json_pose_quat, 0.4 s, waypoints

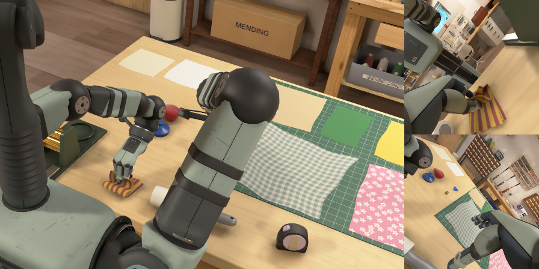R 544 -139 208, 0 0 -100, 100 0 0, 81, tips 13 -10 103, 18 89 104, 3 90 105, -11 90 102. L 488 112 24, -18 1 -98, 98 0 -18, 0, tips 12 -31 106, 14 -44 106, 5 -37 57, -8 -35 50. Camera -358 -437 967, 73 29 -61, 43 -90 9
{"right": {"position": [0.544, -0.139, 0.208], "rotation": [0.000, -0.707, -0.707, 0.001], "gripper": 0.081, "thumb": [0.013, -0.010, 0.103], "index": [0.018, 0.089, 0.104], "middle": [0.003, 0.090, 0.105], "ring": [-0.011, 0.090, 0.102]}, "left": {"position": [0.488, 0.112, 0.024], "rotation": [0.067, -0.706, -0.703, 0.062], "gripper": 0.000, "thumb": [0.012, -0.031, 0.106], "index": [0.014, -0.044, 0.106], "middle": [0.005, -0.037, 0.057], "ring": [-0.008, -0.035, 0.050]}}

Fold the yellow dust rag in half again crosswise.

{"right": {"position": [0.545, -0.138, 0.207]}, "left": {"position": [0.491, 0.113, 0.023], "rotation": [0.065, -0.705, -0.703, 0.060], "thumb": [0.012, -0.039, 0.103], "index": [0.014, -0.038, 0.104], "middle": [0.005, -0.037, 0.059], "ring": [-0.008, -0.034, 0.052]}}
